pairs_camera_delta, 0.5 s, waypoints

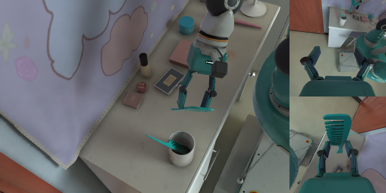R 113 15 627, -18 88 44, -98 -13 -14, 46. L 398 263 336, -56 -10 82, 51 -82 25, 96. Camera 796, -11 -53 -84

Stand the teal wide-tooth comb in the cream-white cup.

R: position x=+0 y=+30 z=-21 rotation rx=-19.2 ry=+3.7 rz=-6.9 grip=-9 | L: position x=+0 y=+0 z=+0
